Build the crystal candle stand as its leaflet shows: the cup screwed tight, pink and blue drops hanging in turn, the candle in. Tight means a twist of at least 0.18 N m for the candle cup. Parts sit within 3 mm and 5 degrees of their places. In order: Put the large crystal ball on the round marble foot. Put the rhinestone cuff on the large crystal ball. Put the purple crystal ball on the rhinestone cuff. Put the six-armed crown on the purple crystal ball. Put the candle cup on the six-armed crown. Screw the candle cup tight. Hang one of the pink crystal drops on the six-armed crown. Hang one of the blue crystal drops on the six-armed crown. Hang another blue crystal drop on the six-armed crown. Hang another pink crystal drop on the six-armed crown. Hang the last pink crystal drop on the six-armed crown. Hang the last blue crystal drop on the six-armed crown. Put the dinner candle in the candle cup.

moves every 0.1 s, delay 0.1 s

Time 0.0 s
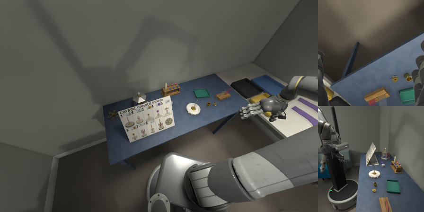C553 R666655344500600500404500526152t500408676i530590678m500590678r470590678e609547273

hold
B503500504
B511500515
B522501531
R499501504 B532501545
R498501504 B539502555
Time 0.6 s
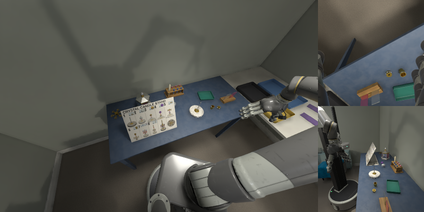C553 R666655344500600501403500526152t500408676i530590678m500590678r470590678e609547270

B545503563
R498500501 B549503568
R499500502 B550503568
B548503567
B544503562
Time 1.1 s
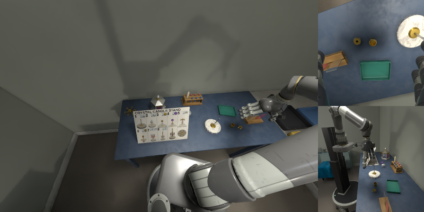C553 R665655345500600500403500526152t500408676i530590678m500590678r470590678e608547269

B538502553
B530501540
R501500498 B520501527
R501499496 B509500514
hold
